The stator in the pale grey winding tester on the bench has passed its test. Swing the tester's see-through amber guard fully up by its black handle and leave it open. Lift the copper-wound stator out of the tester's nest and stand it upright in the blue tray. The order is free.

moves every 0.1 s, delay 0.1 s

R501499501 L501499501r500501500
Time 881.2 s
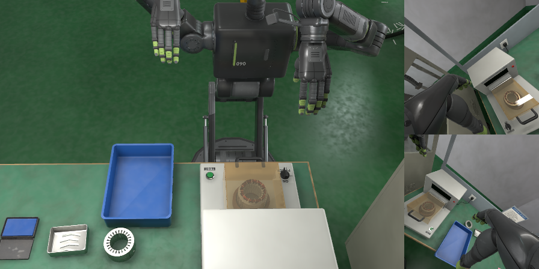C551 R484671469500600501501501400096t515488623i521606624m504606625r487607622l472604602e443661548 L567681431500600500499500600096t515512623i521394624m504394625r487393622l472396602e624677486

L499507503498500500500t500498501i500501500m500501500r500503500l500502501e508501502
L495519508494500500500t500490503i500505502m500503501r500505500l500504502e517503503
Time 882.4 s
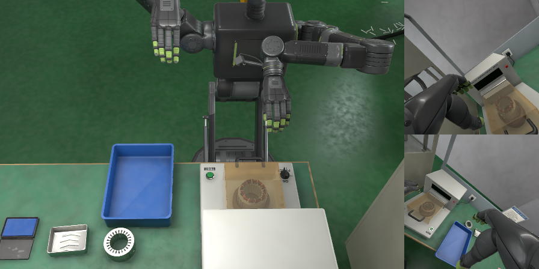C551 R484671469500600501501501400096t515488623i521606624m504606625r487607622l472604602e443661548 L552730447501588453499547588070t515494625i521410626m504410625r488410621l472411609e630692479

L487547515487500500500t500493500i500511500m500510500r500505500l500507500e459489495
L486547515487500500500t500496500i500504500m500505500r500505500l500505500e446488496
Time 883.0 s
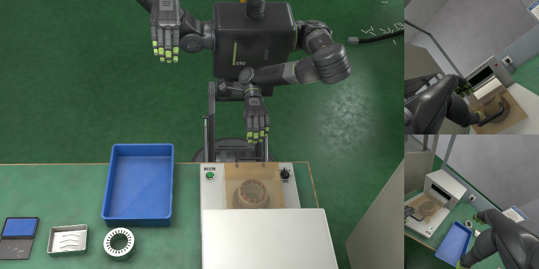C551 R484671469500600500501500400096t515488623i521606624m504606625r487607622l472604602e443661548 L543760456500571429499571571045t515483625i521423626m504422626r488421622l472422609e596696475

L496518507495499500500i500502500m500501500r500506500e458498510
L499506503t500489498i500506499m500503499e481497506
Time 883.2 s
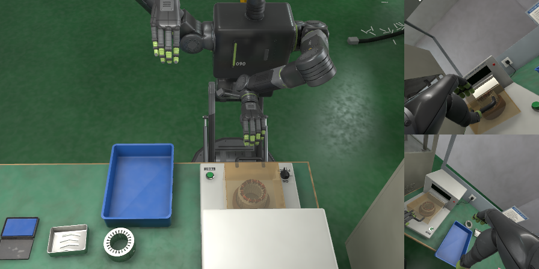C551 R484671469500600501501501400096t515488623i521606624m504606625r487607622l472604602e444661548 L542764457500568426500574568043t515482625i521425626m504425626r488423622l472424609e590696476

L501500501500500500500t500498500i500502500m500502500
Lt500493499i500505499m500503499
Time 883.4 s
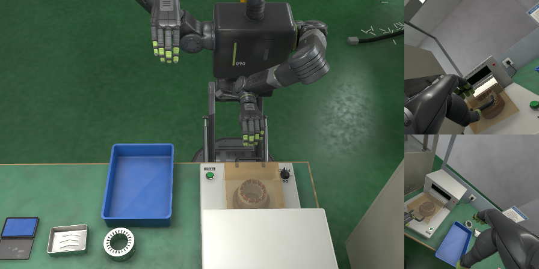C551 R484671470500600500501500400096t515488623i521606624m504606625r487607622l472604602e444661548 L542765457501567426499574567036t515477624i521427625m504425625r488426622l472425609e585696478

Lt500503500i500499500m500501500
Lt500502500
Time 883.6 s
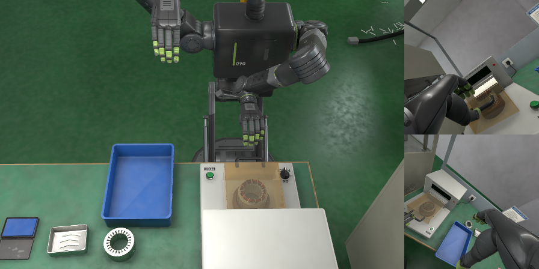C551 R485671469500600501501501400096t515488623i521606624m504606625r487607622l472604602e444661548 L542764457500567426499574567033t515476624i521429625m504427625r488426622l472425609e585695478

hold
L502499500
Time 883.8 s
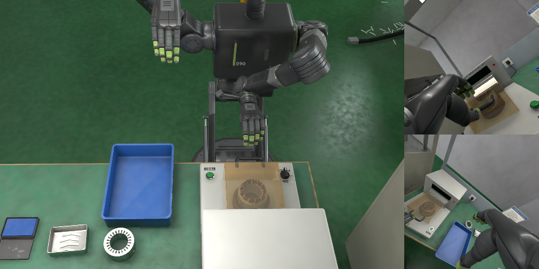C551 R485671469500600501501501400096t515488623i521606624m504606625r487607622l472604602e444661548 L542765457500567426499574567036t515478624i521428625m504427625r488426622l472425609e585695478

hold
hold
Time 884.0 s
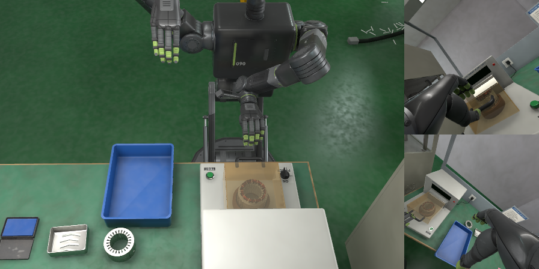C551 R484671469500600501501500400096t515488623i521606624m504606625r487607622l472604602e444661548 L542764457501567426499574567037t515479624i521427625m504427625r488426622l472425609e585695478

L501501499l500501500
L501507494t500498500r500502500e504510495
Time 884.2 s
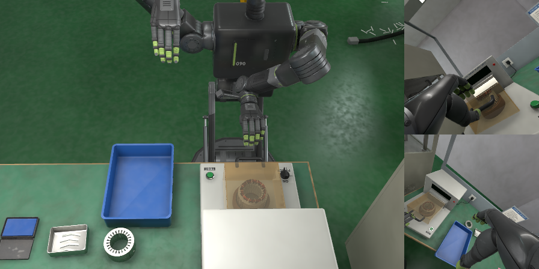C551 R484671469500600500501500400096t515488623i521606624m504606625r487607622l472604602e444661548 L542765457501567426499574567037t515479624i521427625m504427625r488426622l472425609e585695478

L501513488t501493499i500503500m500501500e510519490
L502516484t500498500i500501500m500500501r500501500e511521490
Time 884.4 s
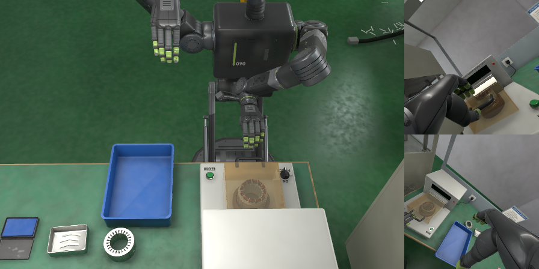C551 R484671470500600500501500400096t515488623i521606624m504606625r487607622l472604602e444661548 L542767456501567426499574567036t515478624i521427625m504427625r488427622l472425609e586697477

L502517484t500493499i500504500m500502500e510522491
L502515486t499503501i500499500m500501500e513521491
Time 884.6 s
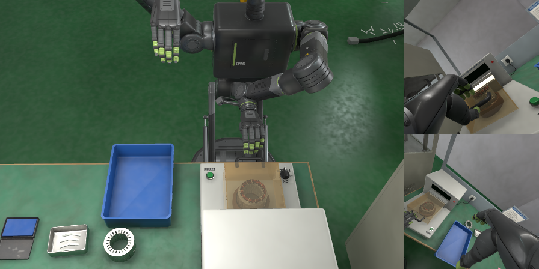C551 R484671469500600500501500400096t515488623i521606624m504606625r487607622l472604602e444661548 L542770452501567426499574567032t515475624i521429625m504427625r488428622l472426609e588702475

L502510488t500500501i500502501m500503500r500503500l500504500e513519493
L502506493t500498501i500504500m500505500r500505500l500506500e511515495
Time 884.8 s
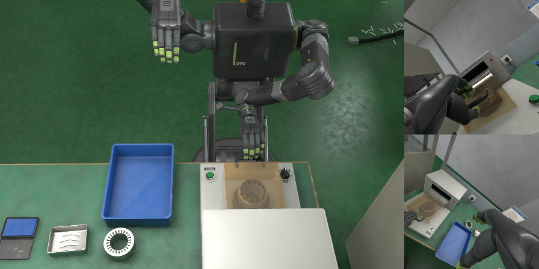C551 R484671469500600501501501400096t515488623i521606624m504606625r487607622l472604602e443661548 L542774448501567426499574567031t515475624i521429625m504429625r488428622l472426609e593709472

L501502497e508511497
L501501499t500495500i500507500m500505500r500505500l501505500e505508498
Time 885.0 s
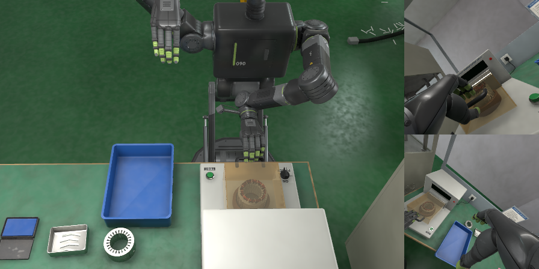C551 R484671469500600501501501400096t515488623i521606624m504606625r487607622l472604602e443661548 L543775448501567426499574567027t515474625i521432626m504431625r488431622l472430609e594710472

L501500499t500495500i500505500m500505500r500505500l501505500e505505498
Lt500495500i500505500m500505500r500505500l500505500e503506499
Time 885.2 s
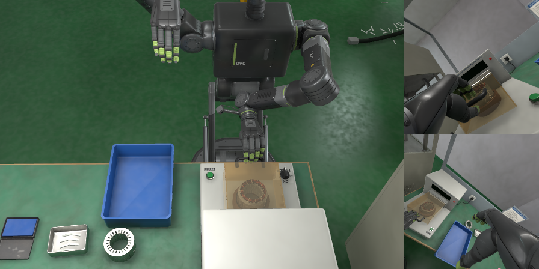C551 R484671469500600501501500400096t515488623i521606624m504606625r487607622l472604602e443661548 L542775447501567426499574567021t515471625i521435626m504434625r488434622l472432609e595712471

Lt500495500i500506500m500505500r500505500l500504500
Lt500495500i500505500m500505500r500505500l500504500
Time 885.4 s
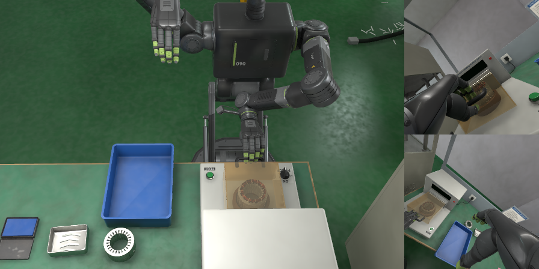C551 R484671469500600500501500400096t515488623i521606624m504606625r487607622l472604602e443661549 L543775447501567426499574567014t515467625i521439626m504438625r488438622l472436609e596713471

Lt500495500i500506500m500505500r500505500l500504500
L500497500i500506500m500505500r500505500l500504500
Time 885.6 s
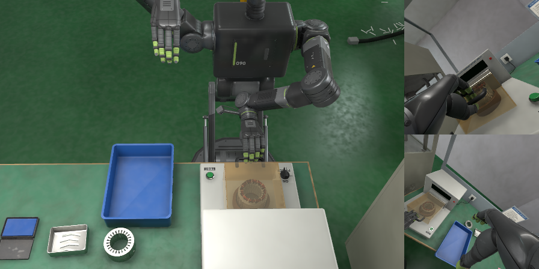C551 R484671469500600501501501400096t515488623i521606624m504606625r487607622l472604602e443661548 L543775447501567426499574567008t515465625i521443626m504441625r488441622l472439609e596713471

L500489501501500500500t500500499i500506500m500505500r500505500l500504500e508497499
L501478501m500505500r500505500l500504500e515497499
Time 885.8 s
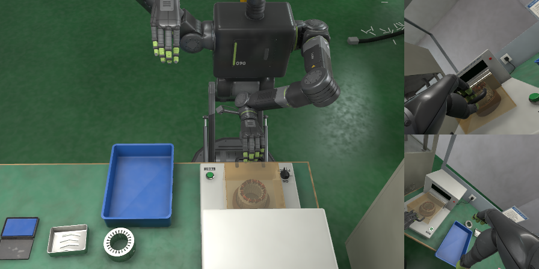C551 R484671469500600501501501400096t515488623i521606624m504606625r487607622l472604602e443661548 L542774447501568426499574568008t515467626i521445626m504444625r488444622l472441609e597713471

L501465500501500500500i500501499m500505500r500505500l500504500e516480502
L501453498502500500500t501486497i500505498m500501499r500506500l500507500e508455510
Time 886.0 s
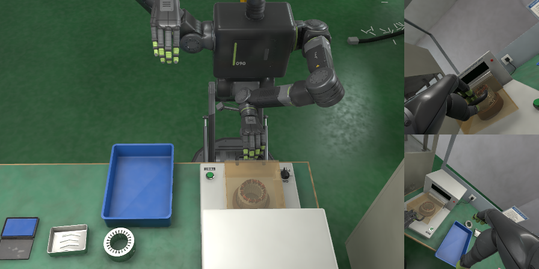C551 R484671469500600501501501400096t515488623i521606624m504606625r487607622l472604602e443661548 L542769447501568427499573568009t515470625i521447626m504446626r488446622l472443609e599712470

L501447494503500501500t502477494i500507497m500501498e508438518
L501448488503500501500t502470491i499510496m500502498e514445520
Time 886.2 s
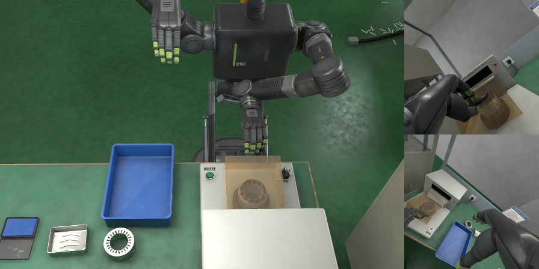C551 R485671469500600500501500400096t515488623i521606624m504606625r487607622l472604602e444661548 L542755446500570429499571570007t515470626i521449625m504447625r487449623l472448609e602696475

L501450481503500500500i499510496r501505498
L501449475503500500500t503474491m500503498r501507497
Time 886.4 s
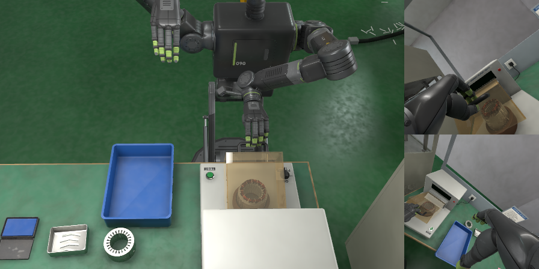C551 R484671470500600500501500400096t515488623i521606624m504606625r487607622l472604602e443661548 L542745443501572430500570572005t514468625i521448625m504447625r487448623l472449609e607687478

L501453471503500501500i499511495r501508496
L501457467503500501500e522490508
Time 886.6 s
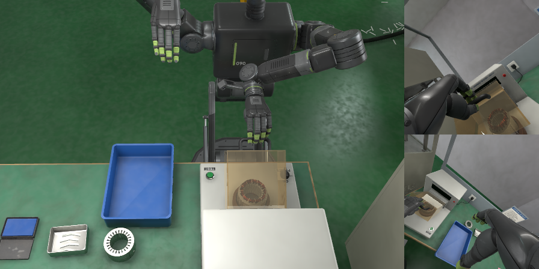C551 R485671470500600500501500400096t515488623i521606624m504606625r487607622l472604602e443661548 L542735437500574432499568574004t514467625i521449625m504447624r487448623l472449609e613682482

L502460464503500500500e519497504
L503463460503500501500e513497504
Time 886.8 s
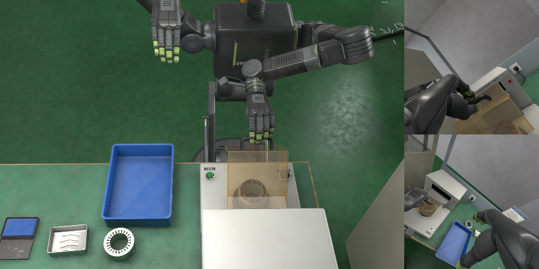C551 R484671469500600501501500400096t515488623i521606624m504606625r487607622l472604602e443661548 L542726429501575434500566575003t514467625i521449625m504448624r486449623l472449609e617681482

L503468457503500501500
L503471455502500501500
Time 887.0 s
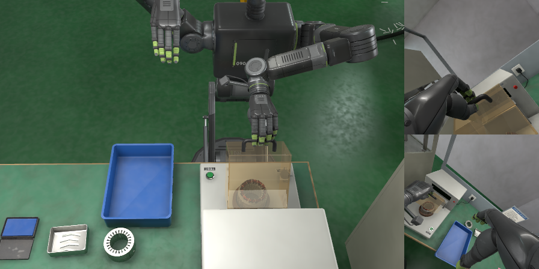C551 R484671469500600501501501400096t515488623i521606624m504606625r487607622l472604602e443661548 L542720420501577437500563577002t515466625i521450624m504448624r486449622l472449609e619680483

L503476453502500501500
L503481453502499501500
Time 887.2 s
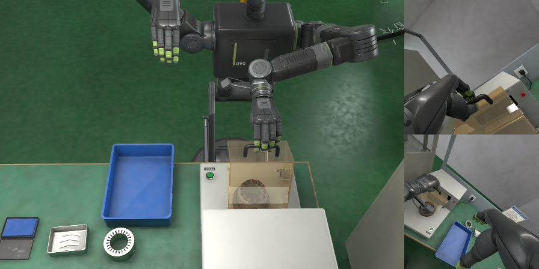C551 R484671469500600500501500400096t515488623i521606624m504606625r487607622l472604602e443661548 L543715410500579438500562579002t515466625i521450624m504448623r487449622l472448609e618681483

L503487459502499500500
L503492469
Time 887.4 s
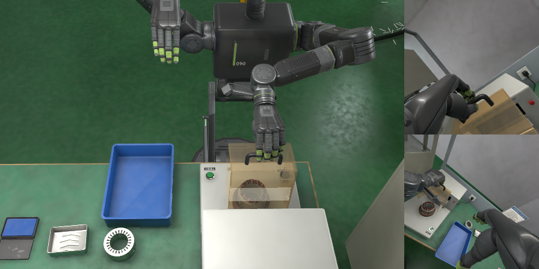C551 R484671469500600501501501400096t515488623i521606624m504606625r487607622l472604602e443661548 L543712402501580440500560580001t515465625i521450624m504448623r487449622l472448609e617682482

L503495479500500501500
L503496486
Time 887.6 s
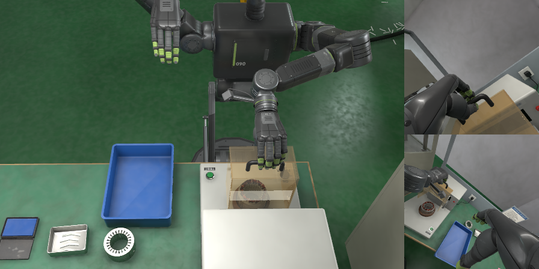C551 R484671469500600501501501400096t515488623i521606624m504606625r487607622l472604602e443661548 L543711395501581441500559581000t515465625i520451624m504449623r487450622l472448609e614684480

L503497493499499501500t502479492m500501500r502507497l500503499
Lt502477492i500505498r501504498
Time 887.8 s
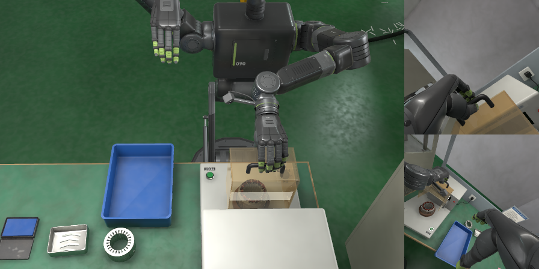C551 R485671470500600500501500400096t515488623i521606624m504606625r487607622l472604602e444661548 L543711394500580441500559580000t515466625i520453623m504450623r487452621l472449609e614684480

hold
hold
R495513497497498500500t500501500r500499500l500499500 L503498497t502482495i499503499r501503499
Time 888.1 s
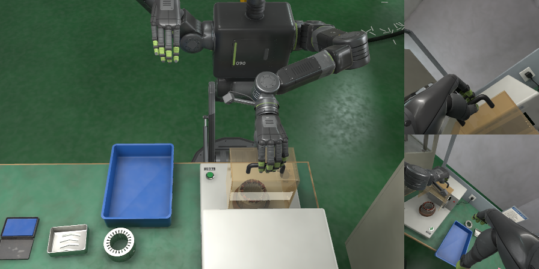C551 R484671470500600500501500400096t515488623i521606624m504606625r487607622l472604602e443661548 L543711394500580440500560580000t515466625i521453623m504450623r487452621l472449609e614685480

R489527496493496499500t500506502i500497501m500498500r500497500l500498501 L503497497t500494499i500501500r500501500l500501500
R483538495491495498500t500502501i500498501r500498500l500499501 L502497497t499500500i500499500m500499500r500499500l500499500
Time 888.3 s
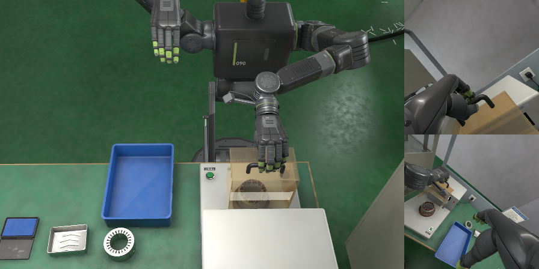C551 R484673469500600499502499400096t515488623i521606624m504606625r487607622l472604602e441663549 L543711394500580440500560580001t515467625i521453624m504450623r487452621l472449609e614684480

R481545495489494497500t500508502i500497501r500496500l500498502 L502496498t500500499i500498500m500498500r500498500l499498500
R482548494488493497500t500514503i500495502m500497501 L502496499t500499499i500497500m500497500r500497500l500497500
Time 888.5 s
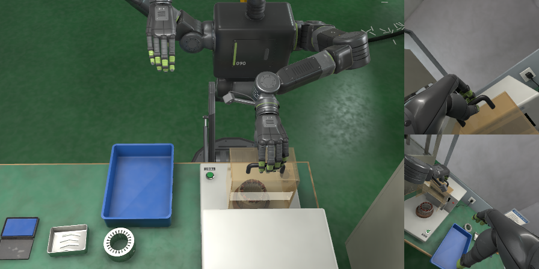C551 R480681468502600492506492401096t515491624i521604625m504605625r488604622l472603603e434671551 L543711394500580440500560580004t515470626i521453624m504450623r487452621l472450609e613684480

R484548493488493497500t500504500i500496500m500495500r500496500 L502495502t500494499i500499500m500501500r500499500l499500500
R488548493487492498500t500499499r500497500l500499501 L502488508t500496499i500497500m500498500r500497500l500497500
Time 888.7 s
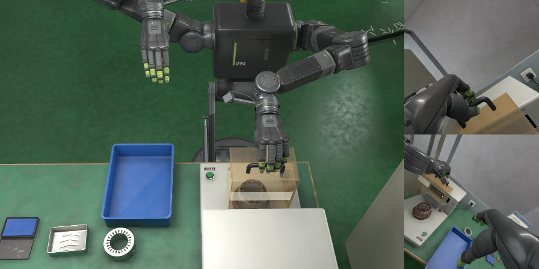C551 R474695466506598481512480403087t515500626i521600626m504603626r488602622l472601604e420692552 L543710393500580440499560580011t515475626i521451623m504448623r487450621l472447609e614684480

R492548494486492498500t500495498i500498499m500496499r500496500 L503480515t500494499i500495501m500496501r500496500l500496500
R497546494486492497500t500499499i500497500m500495500r500496500l500498501 L510474523502500500500t500496497i500488501m500489501r500486501l500489500
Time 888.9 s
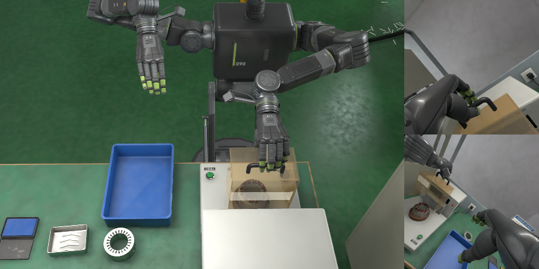C551 R472706464509595471517470406087t515497625i521598625m504600625r488600622l472601604e415712549 L543708395500580440499560580013t515477626i521450623m504448623r487449621l472447609e615682482

R501545492486492497500t500507501i500496501m500498500r500494500l500495503e503609474 L520473530504500500500t500494497i500489501m500492501l500492500
R506543490486492497500t500502500i500497500m500497500r500497500l500497501e517599485 L530479532505500500500t500501499i500491501m500493501r500491500l500491500
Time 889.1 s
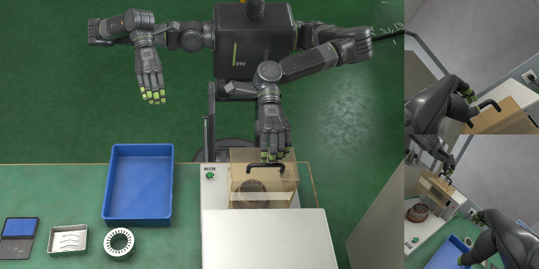C551 R471713462513592464521462410086t515497625i521597625m504598625r488598622l472599605e414725545 L545703399501580441499559580012t515471625i521446624m504444624r487445621l472443609e617680483

R511541490486492497500t500504500i500498500r500495500l500495502e525588498 L538484532506500500500
R520539488492497499500t500512500i500494500m500496500e519551502 L542487532507500500500t500507501i500492501m500492501r500493500l500491500
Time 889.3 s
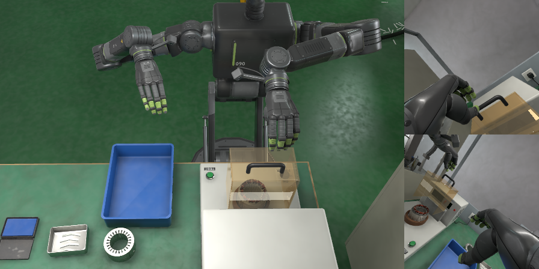C551 R472723460517587455525452416080t515501625i521595626m504597625r488594622l472596607e417747541 L551698406500582443499557582017t515471623i521439625m504438624r487437622l472437609e624676487

R529537485503504501500t500500499i500499499l500496502e501502497 L541488531508500500500t500504501i500495501m500495501r500496500l500497500
R532528486507506502500t500502499i500497499m500495500r500495500l500496502e488467491 L535490527507500500500t500506500i500493500m500493500r500493500l500493500
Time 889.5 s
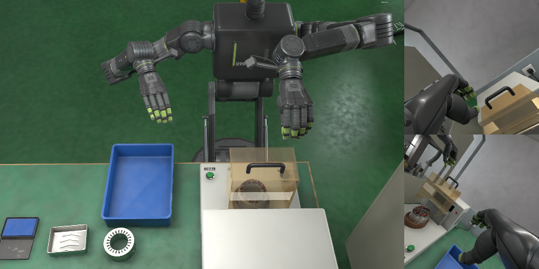C551 R476732457520584449527445421076t515503625i521593626m504595625r488592622l472594607e422759542 L560695413500585447499553585022t515473624i521436625m504436625r487435622l472433609e633674492

R528519489506506501500t500500499i500496499m500495500e490468483 L527493521505500500500t500509500i500491500m500491500r500491500l500490500
R524515491506505501500i500496500m500495500e503492468 L523493518505500500500t500514500i500486500m500486500r500486500l501486500
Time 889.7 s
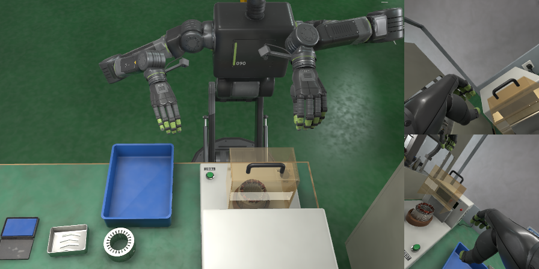C551 R483739454516587453525450417073t515504624i521591625m504592625r488591622l472591608e419752540 L568693419500587451499549587030t515476625i521432626m504432625r487431622l472430609e640673496

R527514490506506501500t500507500i500495501m500498500r500497500l500497500e520519450 L523493517505500500500t500502500i500499500m500499500r500499500l500498500
R537514487507506501500t500502500i500498500r500499500l501498500e536529434 L522494516504500500500t500503500i500498500m500498500r500498500l500498500
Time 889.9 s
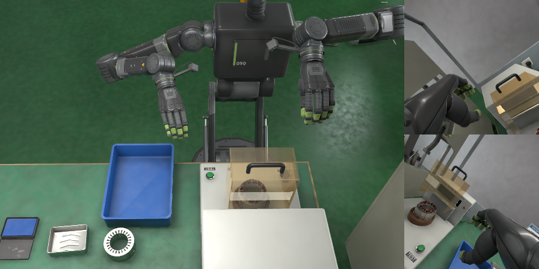C551 R488743452514589456522454414067t515506624i521588625m504589625r488588622l472590609e420750533 L573691423500589454499546589044t515483624i521425626m504424625r487424622l472422609e645674499

R546513485508506502500t500504500i500495500m500495500r500496500l500496500e547523428 L520495514503500500500t500506500i500495500m500495500r500495500l500495500
R551510485507506503500 L513496508502500500500t500513500i500486500m500486500r500486500l500487500
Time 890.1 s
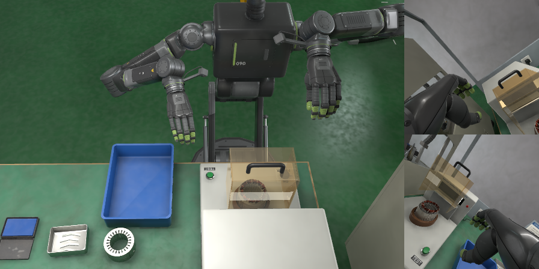C551 R498747448511592461517460410063t515509624i521585625m504588625r488586622l472587609e433759510 L578690428500590457499543590045t515484624i521424626m504424625r487424622l472421609e651674503

R551507487507506502500t500504500i500495500m500495500r500495500l500496500 Lt500517500i500483500m500483500r500484500l500485498
R552506488507506502500t500501500i500499500m500499500 Lt500517500i500483500m500482500r500482500l500486496
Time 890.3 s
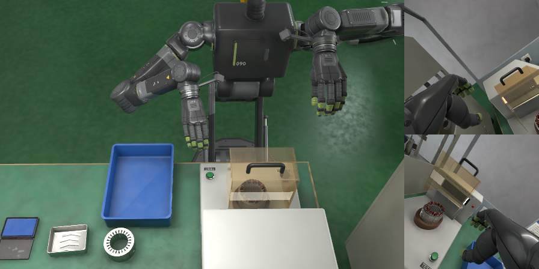C551 R506748446508593465514464408059t515510624i521583625m504585625r488584622l472585609e438760504 L580689429500591458499542591058t515490625i521417626m504418626r487417622l472414609e651674504

R553505488506506502500t500508500i500496500m500498500r500496500l500497500 Lt500517498i500486499m500482499r500482499l500488495
R552505488506506502500t500502500m500497500 Li500491499m500487500l500493496
